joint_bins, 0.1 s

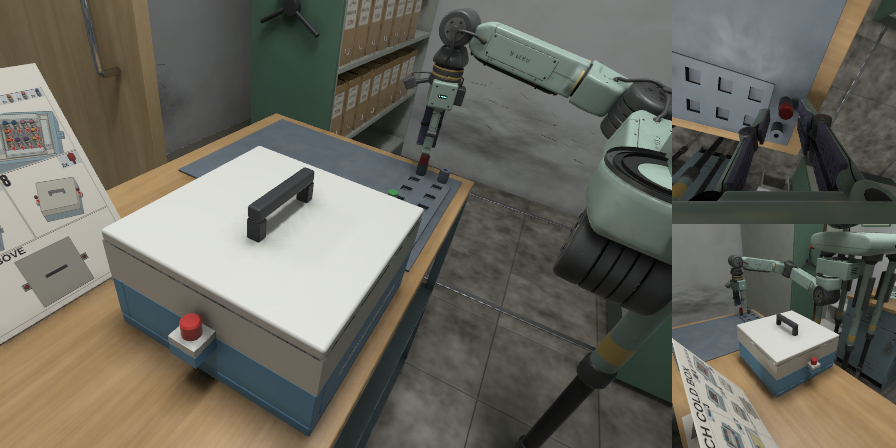R joints 98 101 -80 95 -78 99 -19, 561 -399 890, 0 0 -100, 30 -96 0, 36. Torso joints 580. Base. Camera 382 494 1260, 31 -75 -58, -87 -47 13

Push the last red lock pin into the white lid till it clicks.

128 128 128 128 127 128 128 76 128 128 128 128
